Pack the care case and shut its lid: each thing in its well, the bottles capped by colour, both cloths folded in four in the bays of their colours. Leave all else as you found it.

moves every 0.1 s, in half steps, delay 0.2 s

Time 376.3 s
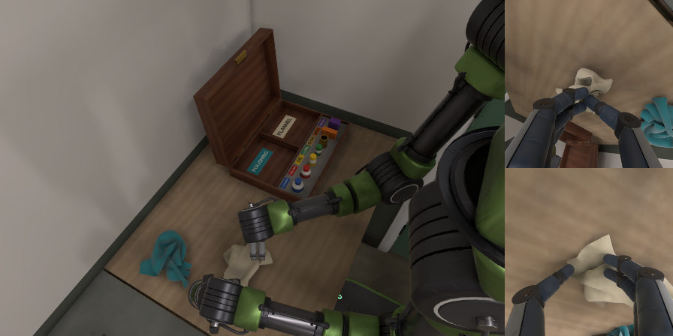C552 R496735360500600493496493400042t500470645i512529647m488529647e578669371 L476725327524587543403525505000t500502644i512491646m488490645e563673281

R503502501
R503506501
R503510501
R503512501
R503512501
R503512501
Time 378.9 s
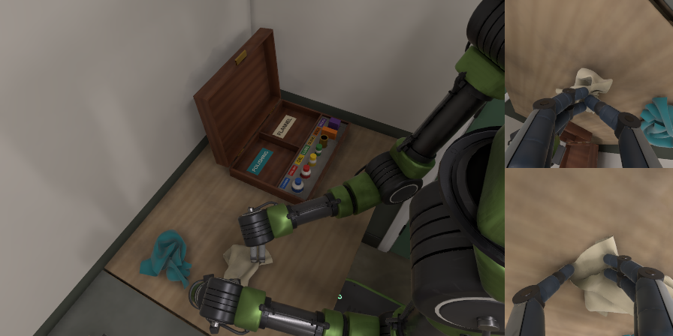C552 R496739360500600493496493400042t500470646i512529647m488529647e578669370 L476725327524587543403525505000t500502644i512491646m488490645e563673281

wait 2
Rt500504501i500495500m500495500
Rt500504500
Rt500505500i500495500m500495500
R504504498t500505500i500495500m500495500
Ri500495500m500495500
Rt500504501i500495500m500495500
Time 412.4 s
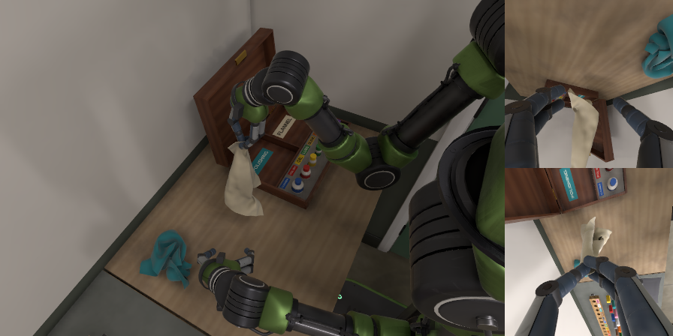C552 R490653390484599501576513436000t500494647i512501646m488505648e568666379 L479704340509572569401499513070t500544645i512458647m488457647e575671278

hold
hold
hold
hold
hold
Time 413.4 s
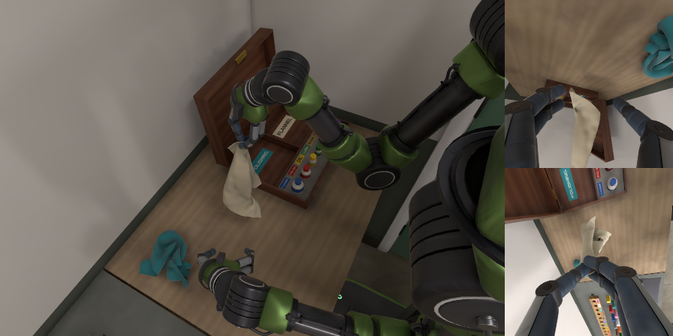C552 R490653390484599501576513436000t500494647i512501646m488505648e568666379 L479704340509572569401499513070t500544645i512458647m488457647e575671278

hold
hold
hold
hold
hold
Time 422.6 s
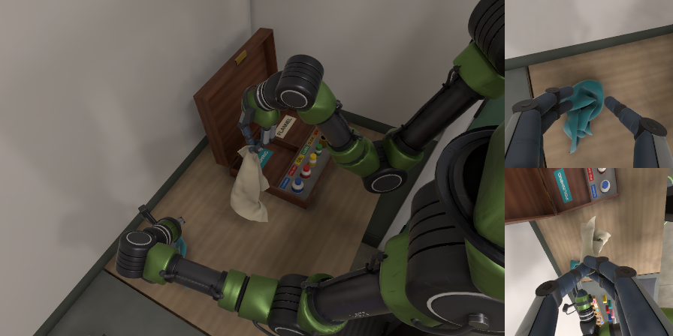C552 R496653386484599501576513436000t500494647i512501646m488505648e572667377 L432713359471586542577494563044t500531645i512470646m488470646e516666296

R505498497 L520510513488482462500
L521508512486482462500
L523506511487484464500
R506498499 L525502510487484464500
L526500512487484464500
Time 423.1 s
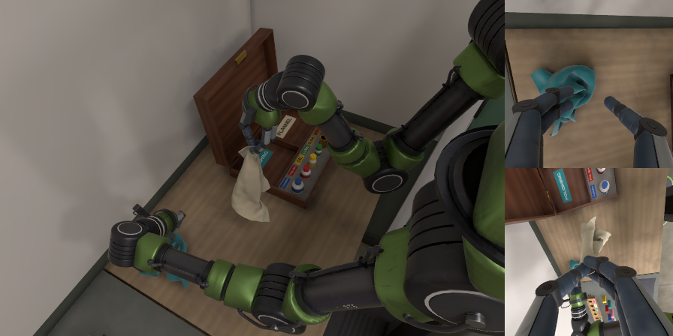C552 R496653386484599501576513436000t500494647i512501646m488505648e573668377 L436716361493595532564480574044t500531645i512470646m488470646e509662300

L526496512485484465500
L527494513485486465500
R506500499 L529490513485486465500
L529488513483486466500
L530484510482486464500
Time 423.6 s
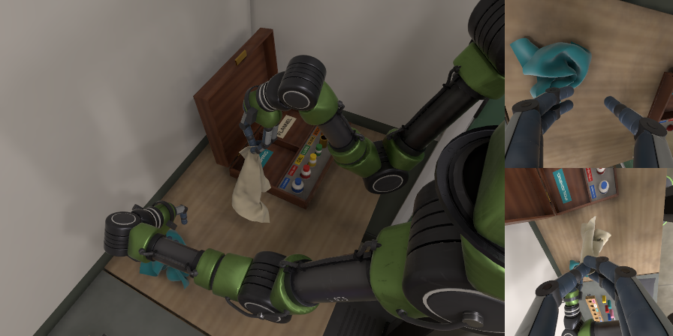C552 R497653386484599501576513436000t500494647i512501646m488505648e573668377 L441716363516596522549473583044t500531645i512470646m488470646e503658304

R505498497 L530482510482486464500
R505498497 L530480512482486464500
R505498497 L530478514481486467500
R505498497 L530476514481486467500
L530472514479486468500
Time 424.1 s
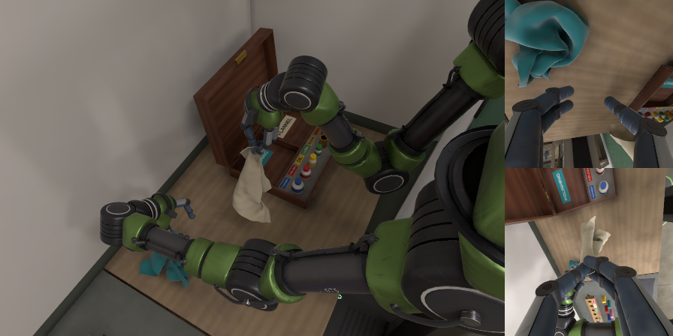C552 R497653386484599501576513436000t500494647i512501646m488505648e573668377 L448713366540591512532474591044t500531645i512470646m488470646e498653308

R506500499 L531470513479486466500
L530466516479486466500
R506500499 L532466515479488466500
R505498497 L530462516479488466500
L530462514479488468500
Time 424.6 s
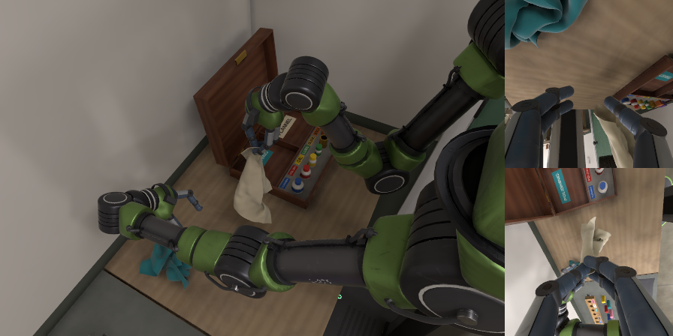C552 R498653385484599501576513436000t500494647i512501646m488505648e574668377 L454708368559581505518482597044t500531645i512470646m488470646e494649312

L525462514480488470500
R504498500 L522466513482490473500
L517472512486492480500
L513480509488496486500
L509488504494498492500
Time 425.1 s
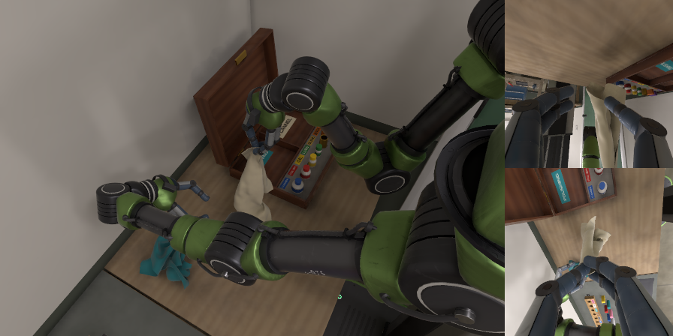C552 R498653385484599501576513436000t500494647i512501646m488505648e574668377 L460699372578563499505496600044t500531645i512470646m488470646e490643316

hold
R504500498
hold
hold
L504498498
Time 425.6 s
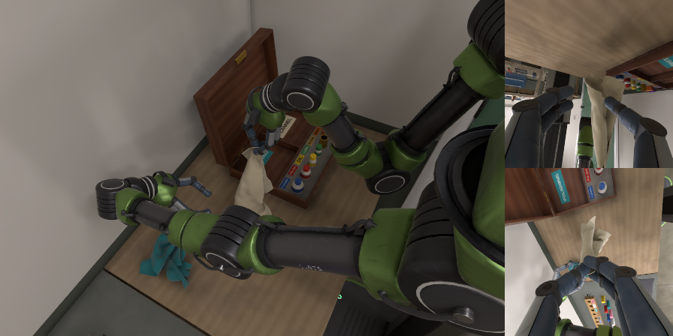C552 R499653385484599501576513436000t500494647i512501646m488505648e574668377 L462697373582557498503500600044t500531645i512470646m488470646e489641317

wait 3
R502498499
R501498493 L504500500
R499498485500498500500 L504502500
R497498477500494500500 L505504502
R495498471500494500500 L505506502
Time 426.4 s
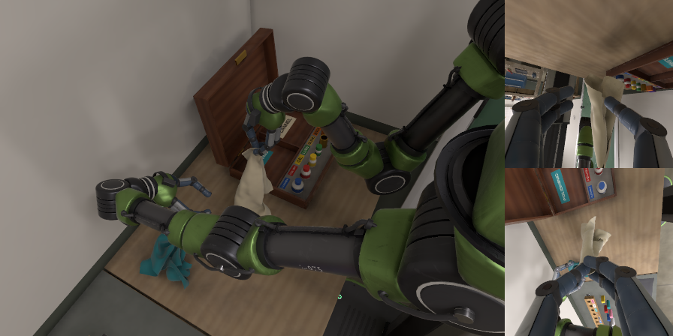C552 R498653384484599501576513436000t500494647i512501646m488505648e574668377 L462697373582557498503500600044t500531645i512470646m488470646e489642317

R495498467500492500500 L506506504
R494498465 L506506504
R494498465500492500500 L506506504
R494498465 L506506504
R494498465498492501500 L504506504
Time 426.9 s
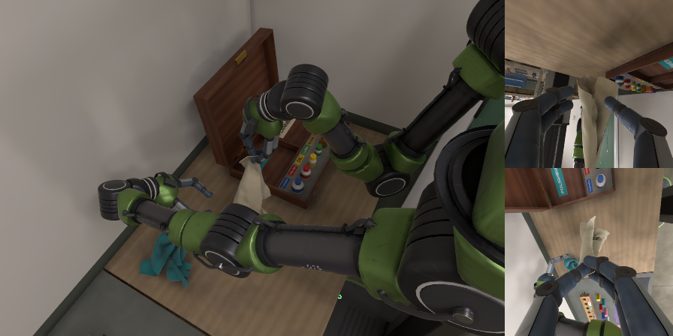C552 R497653378484599500579512440000t500494647i512501646m488505648e573668374 L462699374582557498503500600044t500531645i512470646m488470646e489641318

R494498465498494501500 L506506504
R494500465499492503500 L506506504
R495500467501494502500 L506508504
R496500469500494500500 L506506504
R496498473500494500500 L506504504
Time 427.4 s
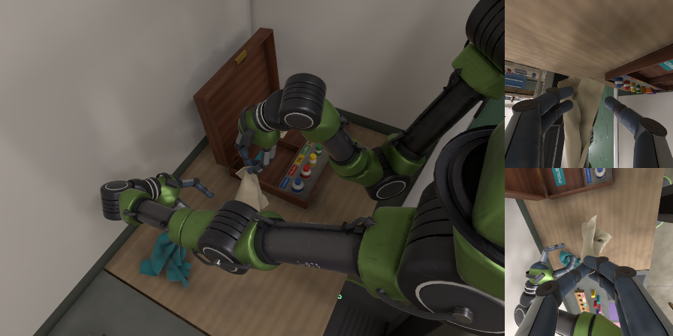C552 R495653371484599499582513444000t500494647i512501646m488505648e572667372 L463701375582557498503500600044t500531645i512470646m488470646e488639319

R498498479 L505502502
R499498485500496500500 L505502502
R500498491
hold
hold
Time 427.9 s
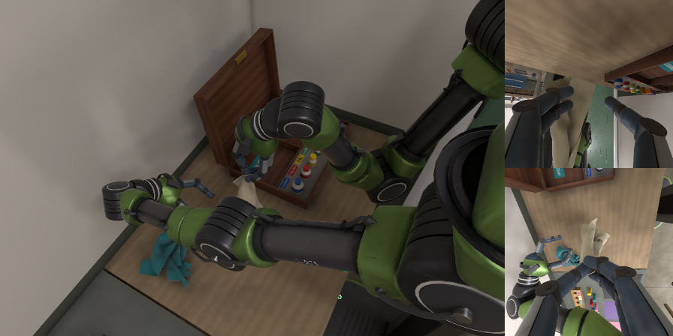C552 R493653365484599499584513447000t500494647i512501646m488505648e571667370 L463702376582557498503500600044t500531645i512470646m488470646e487638320

hold
hold
hold
hold
L506496499
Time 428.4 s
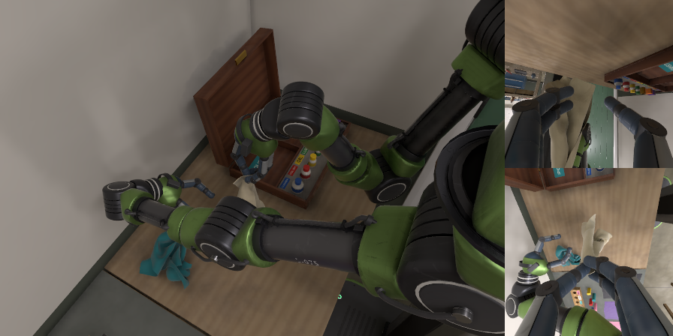C552 R493653365484599498584512447000t500494647i512501646m488505648e571666370 L463702376582557498503500600044t500531645i512470646m488470646e487638320

hold
hold
hold
hold
hold
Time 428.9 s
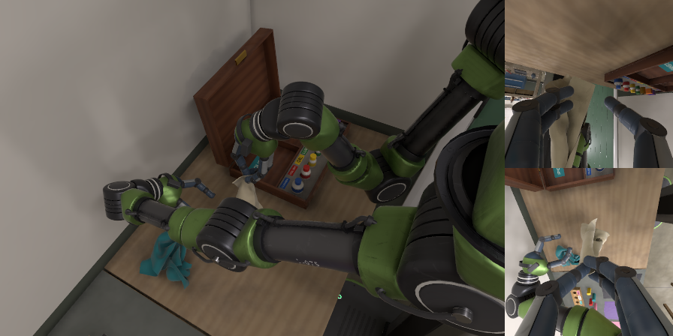C552 R493653365484599498584512447000t500494647i512501646m488505648e571666370 L463702376582557498503500600044t500531645i512470646m488470646e487638320

hold
hold
hold
hold
hold
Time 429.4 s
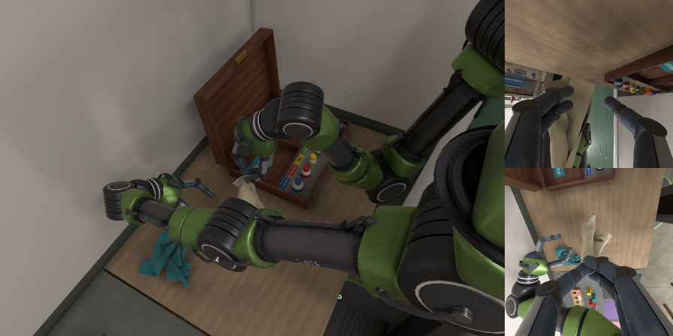C552 R493653365484599498584512447000t500494647i512501646m488505648e571666370 L463702376582557498503500600044t500531645i512470646m488470646e487638320

hold
hold
hold
hold
hold
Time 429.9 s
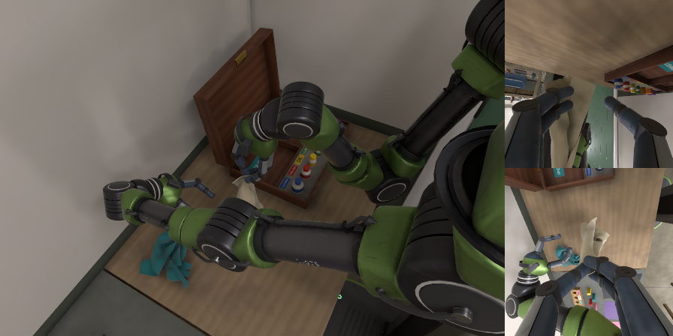C552 R493653365484599498584512447000t500494647i512501646m488505648e571666370 L463702376582557498503500600044t500531645i512470646m488470646e487638320

hold
hold
hold
hold
hold
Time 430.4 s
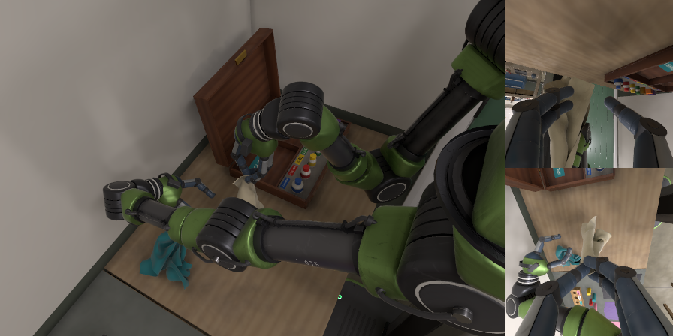C552 R493653365484599498584512447000t500494647i512501646m488505648e571666370 L463702376582557498503500600044t500531645i512470646m488470646e487638320

hold
hold
hold
hold
hold
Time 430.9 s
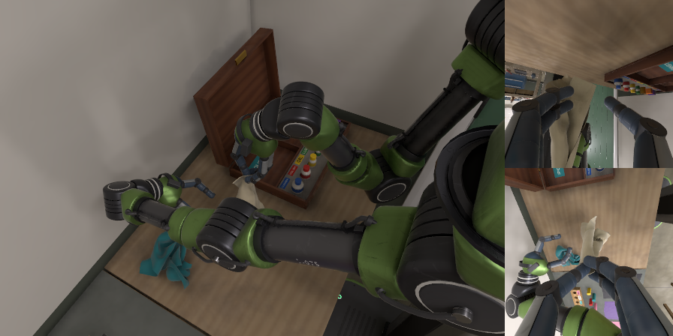C552 R493653365484599498584512447000t500494647i512501646m488505648e571666370 L463702376582557498503500600044t500531645i512470646m488470646e487638320

hold
R504500500 L504494498
Re508494503 L504486498e498488501
Re516488505 L505478497e498478501
Re521480507 L506470499e496466502
Re527474509 L506464499e496458502
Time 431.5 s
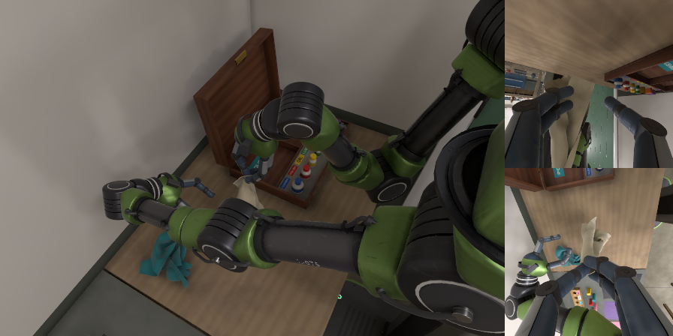C552 R493653365484599499584512447000t500494647i512501646m488505648e571666370 L463701376582558498503500600044t500531645i512470646m488470646e488639320

R503502501e531470509 L504458500e495452503
Re534466510 L504454500e495448503
Re534464510 L504450498e496446502
Re534462510 L504448498e496446502
Re533460508 L504446498e498446501
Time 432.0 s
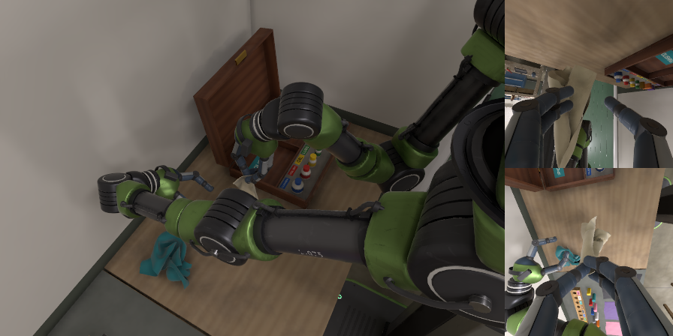C552 R493653365485599499584512447000t500494647i512501646m488505648e577661371 L463693376582558498503500600044t500531645i512470646m488470646e488631320

R504498498e531460509 L506448499e496444502
Re530458507 L506452499e495444503
Re526462507 L504456500e495448503
R503498501e521468505 L504462498e495454503
Re515474504 L504468498e495464503
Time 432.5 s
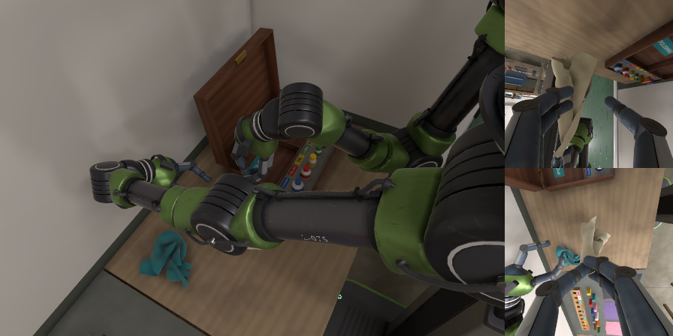C552 R493653365485599499584512447000t500494647i512501646m488505648e584652373 L463682376582557498503500600044t500531645i512470646m488470646e488620319

L504476498e496474502
Le496482502
hold
hold
hold
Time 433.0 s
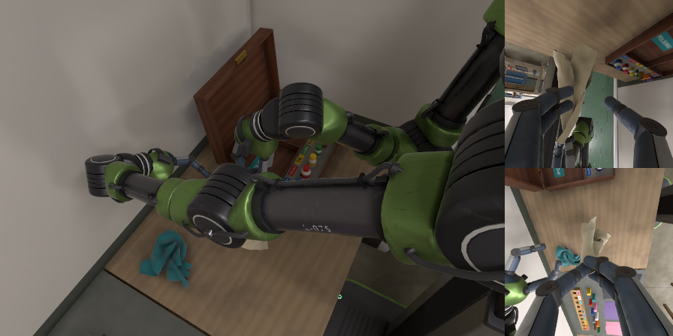C552 R493653365484599499584512447000t500494647i512501646m488505648e588647374 L463677376582557498503500600044t500531645i512470646m488470646e488614320

hold
L513490496t500502500i500498500m500498500
L521482489501500497500t500510500i500489500m500490500
L534474483500502496500t500511500i500488500m500488500
L541470479499502494500t500509500
L547466477499504494500
L548466476501504493500
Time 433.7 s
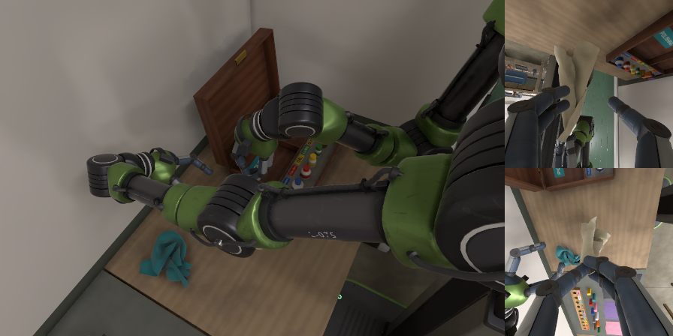C552 R493653365484599498584512447000t500494647i512501646m488505648e588647374 L466675374582557498503500600059t500539645i512462647m488463647e492620317

L547466477501504493500
L547466477501502493500
L543468479499502494500
L540470482499502494500
L531478487499502494500
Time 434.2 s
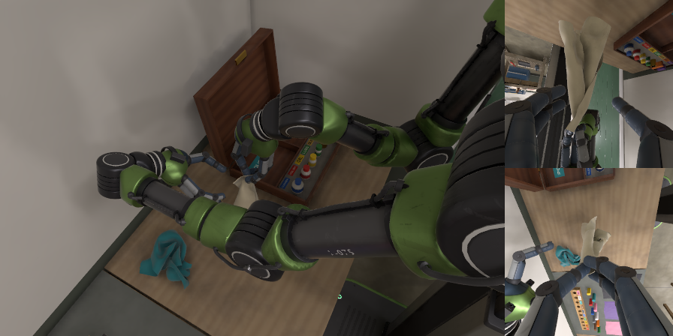C552 R493653365484599498584512447000t500494647i512501646m488505648e588647374 L475668369585553496505500600067t500543645i512458646m488458646e502630312

L524484490
L513490494
L507494496
hold
hold
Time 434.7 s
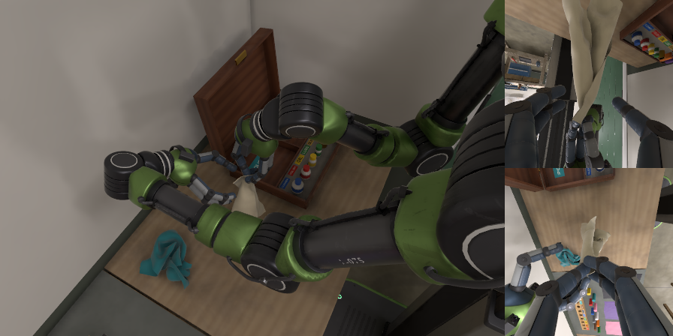C552 R493653365484599498584512447000t500494647i512501646m488505648e588647374 L481663366586550495506500600067t500543645i512458646m488458646e507634309

hold
hold
L503500501
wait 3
L506498499t500492500i500508500m500508500
L511496499499498498500t500498500i500502500m500502500
L516494496501496497500t500494500i500504500m500504500
L521494496501494497500t500495500i500505500m500505500
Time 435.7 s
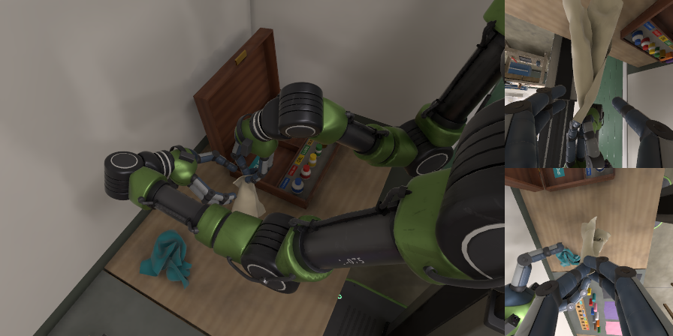C552 R493653365484599498584512447000t500494647i512501646m488505648e588647374 L481663366586550495506500600065t500541645i512460646m488460646e507634309

L522494496501494497500
L524494495499494498500t500496500i500505500m500505500
L522494496498494496500i500501500m500501500
L519494497t500494499i500504499m500504499
L514496497501496497500t500498500i500501500m500501500
